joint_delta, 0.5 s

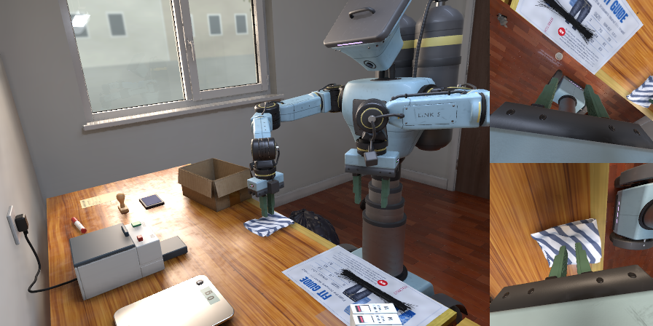R joints 86 12 -98 69 -91 80 -38, 523 -44 45, 1 0 -100, -99 -11 -1, 16. L joints 104 55 -101 108 98 -89 76, 428 272 161, -1 0 -100, 41 -91 -1, 50. Torso joints 181. Camera 1046 757 510, -47 -83 -30, -85 52 -9

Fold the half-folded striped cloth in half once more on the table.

R481495495488493484500500 L500500500501500500500500
